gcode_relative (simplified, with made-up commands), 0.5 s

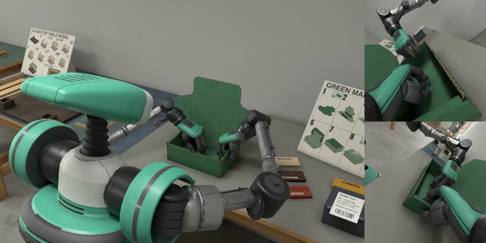R 599 -109 848, 0 0 -100, 0 100 0, 5, tips 15 36 124, 24 56 124, 5 56 124, -10 43 55, -22 42 51. L 619 37 821, 5 -21 -98, -1 98 -21, 11, tips 14 -34 124, 24 -60 125, 6 -60 125, -10 -40 66, -22 -39 60. Base. Camera -417 -610 1629, 72 50 -48, 56 -83 -2

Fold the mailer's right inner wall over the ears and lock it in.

T1 G91 G1 X0.0 Y0.0 Z0.0 A0.0 B0.0 C0.0 S16.8
T1 M100 (thumb) -0.5 -18.0 1.6
T1 M100 (index) 1.0 11.1 1.3
T1 M100 (middle) 0.0 11.0 1.5
T1 M100 (little) -0.5 -1.1 1.0
T2 G91 G1 X0.0 Y0.0 Z0.0 A0.0 B0.0 C0.0 S17.6
T2 M100 (thumb) 0.5 -0.9 0.1
